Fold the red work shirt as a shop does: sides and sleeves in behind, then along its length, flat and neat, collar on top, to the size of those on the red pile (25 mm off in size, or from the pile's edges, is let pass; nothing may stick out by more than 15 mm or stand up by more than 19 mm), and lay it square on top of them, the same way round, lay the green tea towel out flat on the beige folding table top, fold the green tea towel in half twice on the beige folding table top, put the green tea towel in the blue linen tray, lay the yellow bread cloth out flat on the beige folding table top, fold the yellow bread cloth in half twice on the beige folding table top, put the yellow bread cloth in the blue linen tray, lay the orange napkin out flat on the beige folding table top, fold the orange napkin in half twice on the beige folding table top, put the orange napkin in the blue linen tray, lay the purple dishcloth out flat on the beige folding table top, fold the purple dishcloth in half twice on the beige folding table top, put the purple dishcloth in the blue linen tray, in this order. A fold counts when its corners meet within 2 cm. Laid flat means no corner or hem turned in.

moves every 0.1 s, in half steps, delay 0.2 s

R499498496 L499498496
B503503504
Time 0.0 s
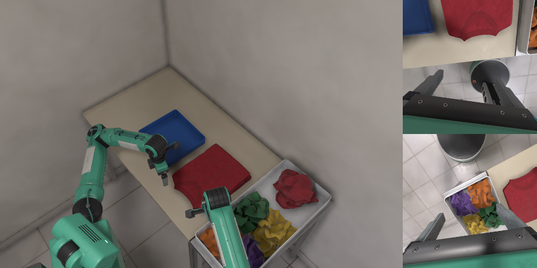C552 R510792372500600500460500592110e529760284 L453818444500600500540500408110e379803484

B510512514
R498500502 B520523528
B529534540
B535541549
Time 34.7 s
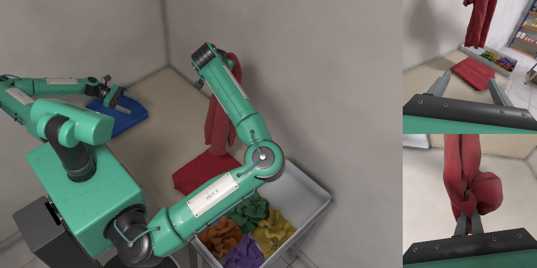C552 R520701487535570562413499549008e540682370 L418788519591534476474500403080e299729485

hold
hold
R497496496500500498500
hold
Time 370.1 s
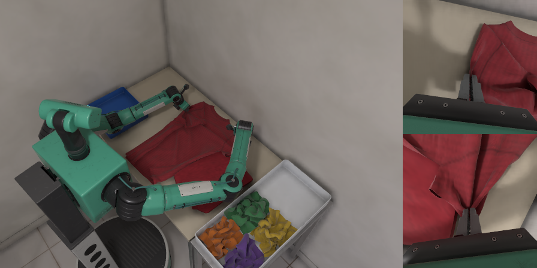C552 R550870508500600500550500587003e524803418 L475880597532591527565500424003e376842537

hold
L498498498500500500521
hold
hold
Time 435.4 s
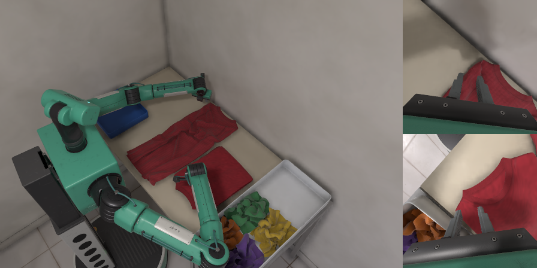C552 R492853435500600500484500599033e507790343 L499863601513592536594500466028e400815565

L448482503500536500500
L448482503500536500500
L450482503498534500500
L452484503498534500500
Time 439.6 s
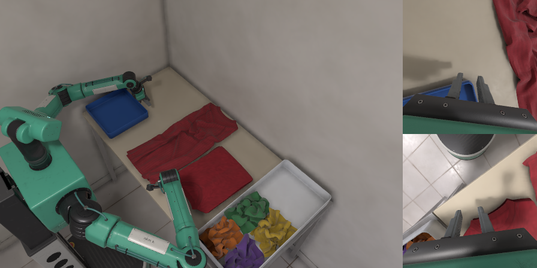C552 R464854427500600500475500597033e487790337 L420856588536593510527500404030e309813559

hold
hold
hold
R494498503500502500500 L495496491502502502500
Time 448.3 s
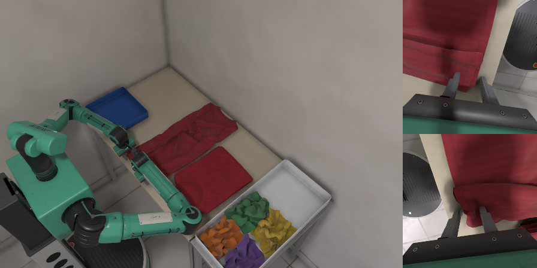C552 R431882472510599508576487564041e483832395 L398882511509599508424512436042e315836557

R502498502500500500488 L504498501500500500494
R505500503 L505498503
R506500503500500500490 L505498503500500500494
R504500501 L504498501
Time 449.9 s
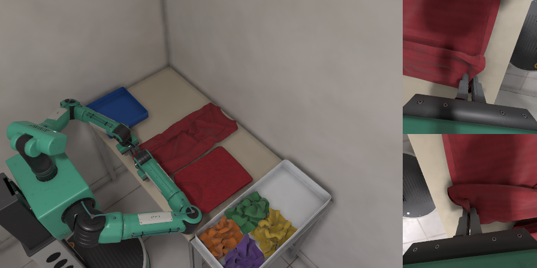C552 R434882475509599508576488564003e483831395 L401882514509599507424512436008e317836557

hold
R500498498 L500496498
R499496496 L500494498
R499490494 L499488494502500500500
R499484492 L499482492502500500495
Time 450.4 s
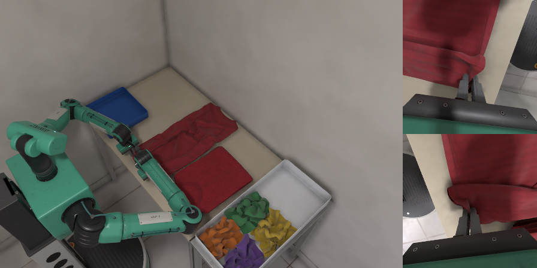C552 R434882475510599508576488564003e483831395 L401882514509599507424512436008e317836557

R496480488 L496478488
R496480484 L496478486
R496480482 L494478485
R498480482 L494480485
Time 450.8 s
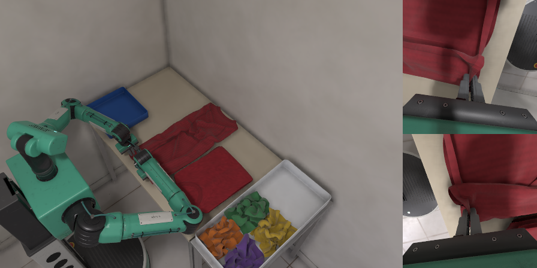C552 R434879473510599508576487564003e484830395 L401878512509599508424512436005e318835557

R496480484 L494482487
R496484486 L494484487
R496488488 L494488489
R497492492 L497492492
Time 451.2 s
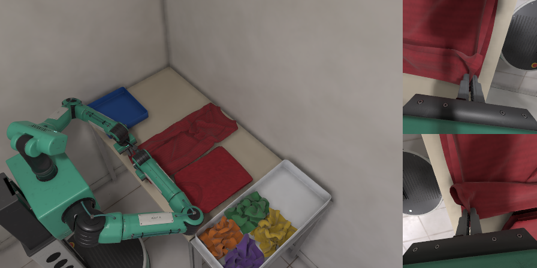C552 R433875470510599508576487564003e485828393 L400875510509599508424512436005e319834557

hold
hold
hold
hold
B498500500
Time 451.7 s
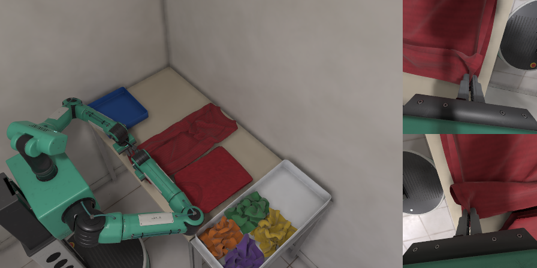C552 R433874469510599508576487564003e485828393 L400873509509599508424512436005e320834558

B489500500
R497498496 B474500500
R495496493500500500500 B459500500
B452500500
B455500501
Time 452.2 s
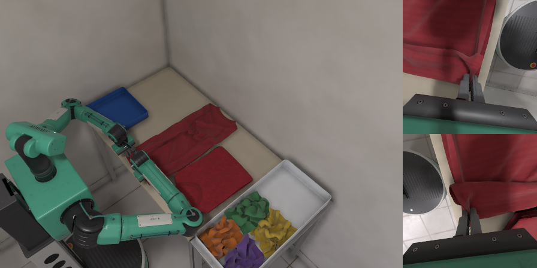C552 R428874465509599508576488564003e478828387 L395874505509599508424512436005e313834551

R502500502 B466500501
B482500500
hold
hold
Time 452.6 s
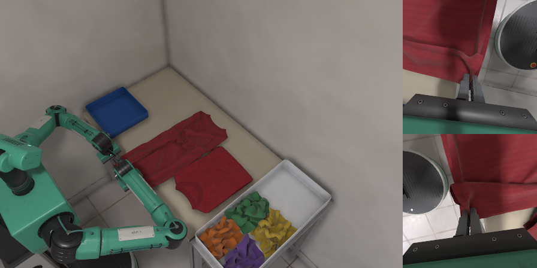C552 R414873453510599508576487564003e467828377 L380873493510599508424513436005e301834542

hold
hold
hold
hold
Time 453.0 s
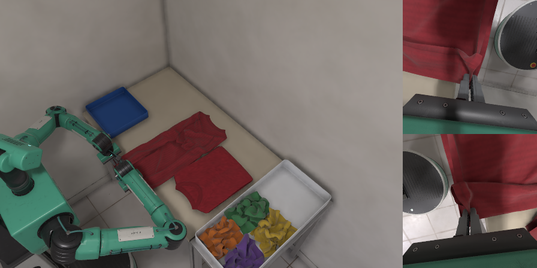C552 R415874454509599508576488564003e467828377 L381874494509599508424512436005e302834542

hold
hold
hold
hold
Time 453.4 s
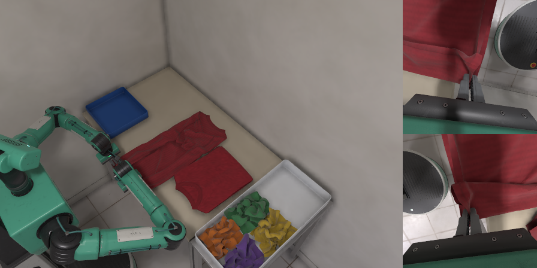C552 R414874454509599508576488564003e467828377 L381874493509599508424512436005e302834542

hold
R502494500 L502494500
R506488503 L506488503
R513476508 L513476508
R520466511 L520466511
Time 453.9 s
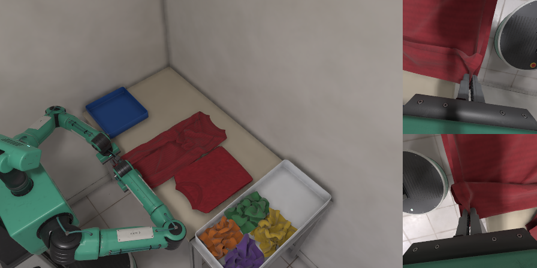C552 R415873454509599508576488564003e467828377 L381873494509599508424512436005e302834542

R526456517 L526456515
R533450518 L530452516
R535448519 L533450518e530454512
R535446519 L533448518e530446514
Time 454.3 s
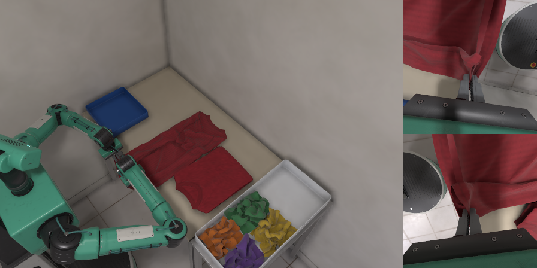C552 R421864458509599508576488564003e469822378 L387865497509599508424512436005e307830543

R535448517 L535446517
R537450517 L535448517e531458508
R539450519 L537448519e530446510
R539448519 L539450519
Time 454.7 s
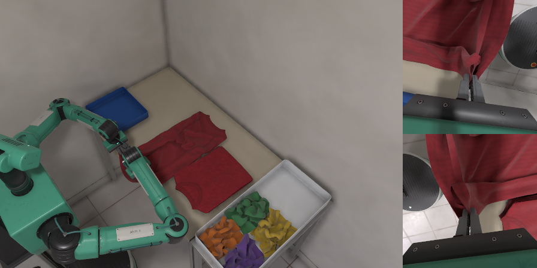C552 R427855461509599508576488564003e470817379 L393855500509599508424512436005e312822545

R539450519e508446503 L539452519
R539452519 L539452517e530458500
R534456515e505456503 L534456515e525448503
R526464513 L528462512
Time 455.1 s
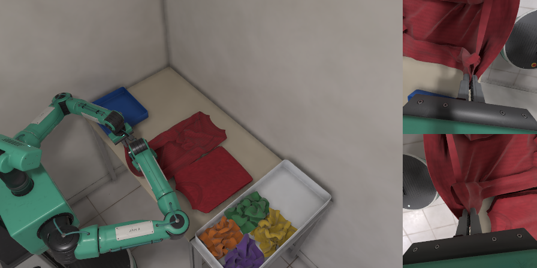C552 R437844466509599508576488564003e472806380 L403844505509599508424512436005e320811546

R519474509 L517472510
R511482507 L511482507
hold
hold
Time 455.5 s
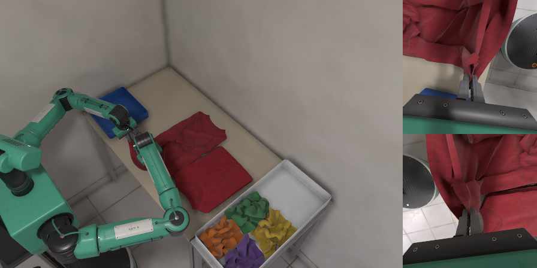C552 R441839469509599508576488564003e472802381 L407839508509599508424512436005e322805546

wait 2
L500498498
R500498498
B502500500
B509501500
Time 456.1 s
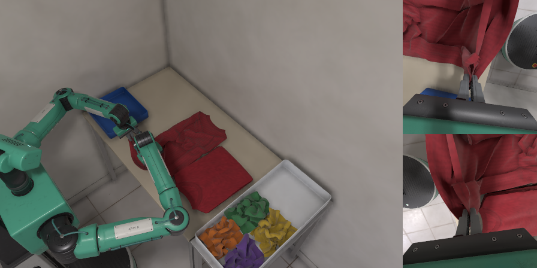C552 R441838469509599508576488564003e472802381 L408838508509599508424512436005e323805546

B519503500
B528504500
B537505500
B544506500
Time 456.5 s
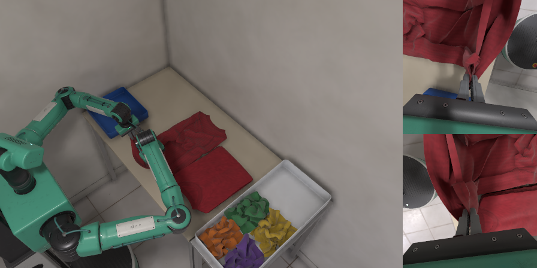C552 R446838474509599508576488564003e477802386 L412838513509599508424512436005e328805551

B550507500
B553508500
B555508500
B554507499
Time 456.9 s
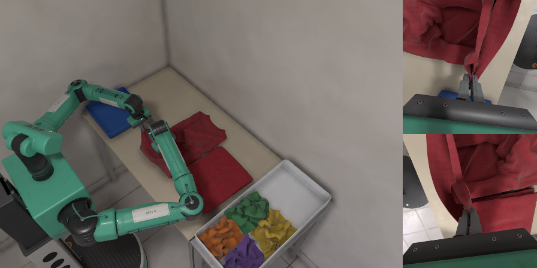C552 R458838487509599508576488564003e486802397 L424838526509599508424512436005e337805562

B552507499
B547507500
B542506500
B534504500
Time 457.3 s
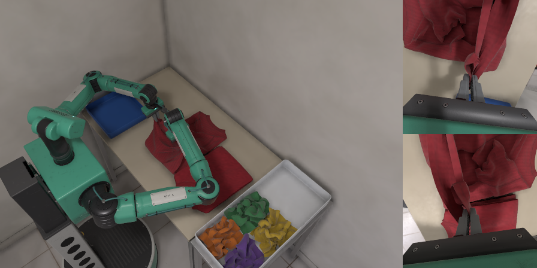C552 R473838504509599508576488564003e502802413 L439838543509599508424512436005e353805579

B525503500
B515502500
hold
hold
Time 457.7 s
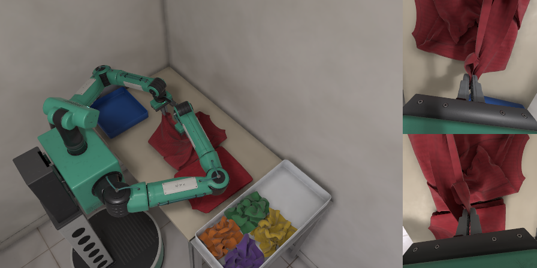C552 R482838514509599508576488564003e512802424 L448838553509599508424512436005e363805590

hold
hold
hold
hold
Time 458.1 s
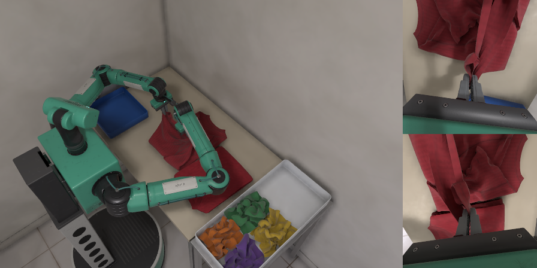C552 R482838513509599508576488564003e513802425 L448838552509599508424512436005e364805591

hold
R497496496
hold
hold
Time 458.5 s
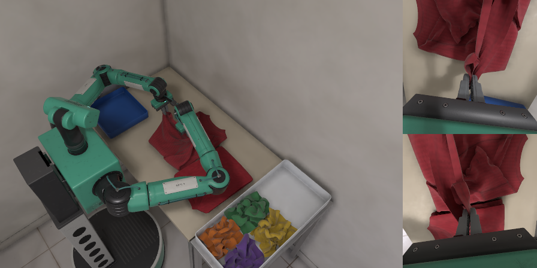C552 R482838514509599508576488564003e513802425 L448838553509599508424512436005e364805591

hold
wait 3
R502500500 L502500500
R506504503 L506502503
R513510506 L513508508
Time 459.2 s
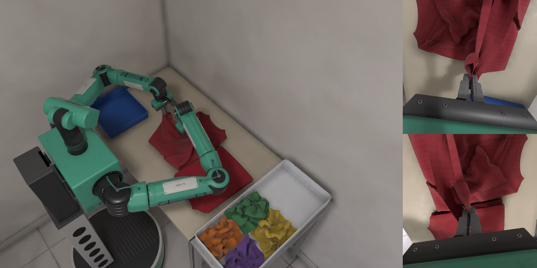C552 R482838514509599508576488564003e513802425 L448838553509599508424512436005e364805591

R520514511 L522514511
R528518514 L528520514
R533522518 L533522518
R535524517 L535522519
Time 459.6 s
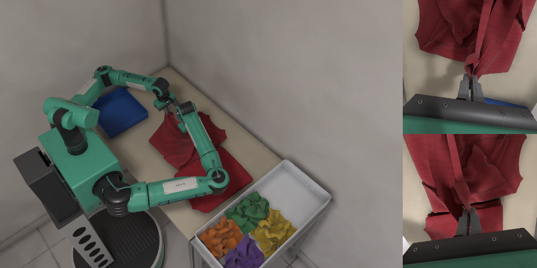C552 R486840516509599508576488564003e512803426 L452841555509599508424512436005e365806590

R535524517 L533522520
R535522517 L533522520
R535522517 L533524520
R535524517 L533524518
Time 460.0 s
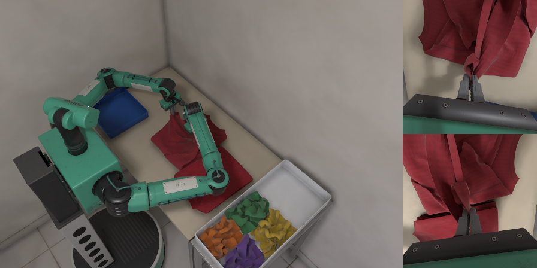C552 R493846520509599508576488564003e512805426 L460846559509599508424512436005e369808589

R535526519 L533522520
R533526520 L533522520500500500500
R531526518500498500500 L531524520
R530528516498500502500 L529526520498500502500
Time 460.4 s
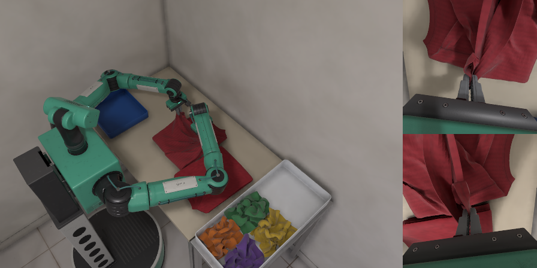C552 R501851524509599508576488564003e511807428 L467851564509599508424512436005e373810587

R529528518496500503500 L529528520
R529530520498500502500 L529530520498500502500
R529528518498500502500 L529530518496500503500
R529528518498500502500 L527528519
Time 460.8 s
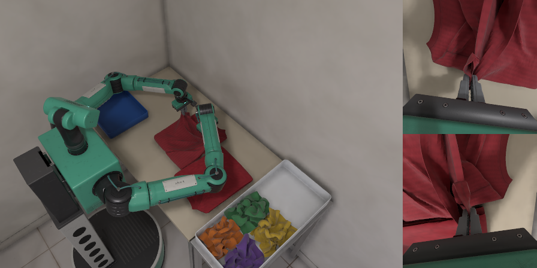C552 R508858528507600506576491564003e510809432 L474857568507600506424510436005e378812584

R529528518498500502500 L527528519498500502500
R527530521498500502500 L527530523499500504500
R525530519498500502500 L529530520
R525530519 L529528520e534502479
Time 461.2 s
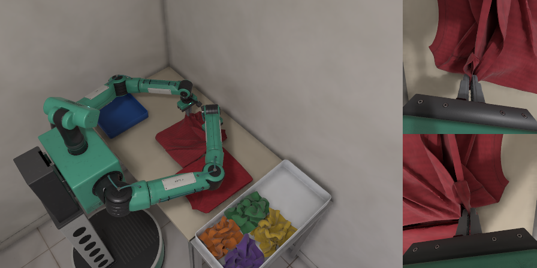C552 R514864533505600504576493564003e508811436 L480864573505600504424506436005e383814581

R524528517 L527528521500500500500
R520524515500500500500 L523524519
R516520512 L516522516
R509514509 L512514511
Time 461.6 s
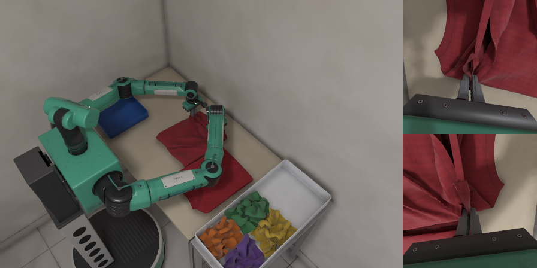C552 R520872537504600503576495564003e504813443 L487871578503600503424505436005e391815576

R505508503 L507508505
R502502500 L502502502
hold
hold
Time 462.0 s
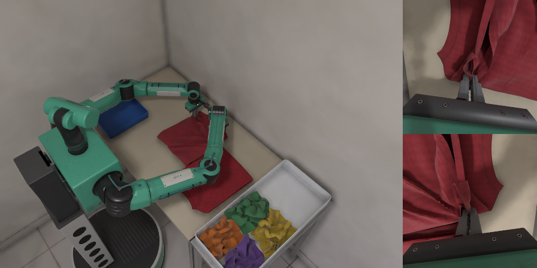C552 R522874539504600503576495564003e503814445 L489874580504600503424505436005e393816575

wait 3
R498498498500500500515 L498498498500500500514
R498498498500500500509 L498498498500500500508
hold
hold
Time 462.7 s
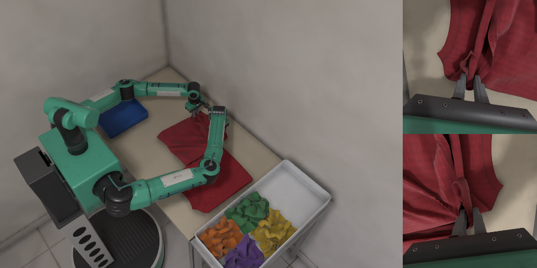C552 R522874539504600503576495564018e503814445 L489874580504600504424505436016e393816575

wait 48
R502498500 L500498500
R504500501 L502498502
R507500505 L505500505
R509502507 L507502509
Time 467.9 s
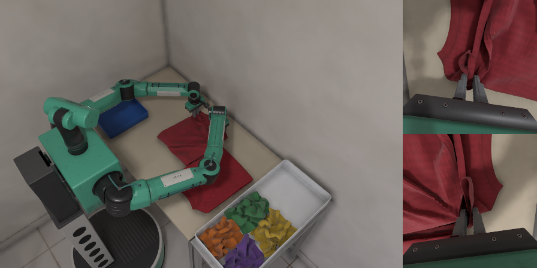C552 R522874539504600503576495564012e503814445 L489874580504600503423505436013e393816575

R512502511 L512502513
R514502512 L514502514
R516502514 L516500514
R516500514500500498504 L516500512
